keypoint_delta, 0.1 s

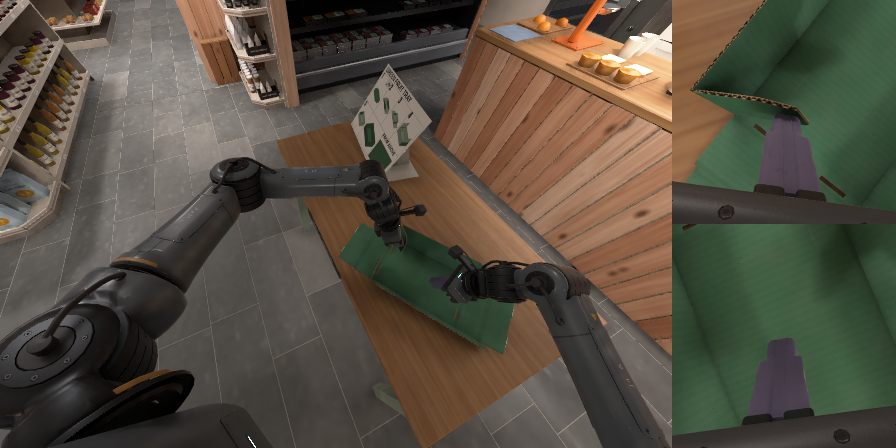R 295 655 213, -30 90 30, 72 0 70, 0. L 199 637 338, 42 91 -2, -7 0 -100, 0. Base. Camera 706, 0 84 54, 100 0 0

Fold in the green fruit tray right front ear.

R512464478501500502510500505 L502474491499500492501500501
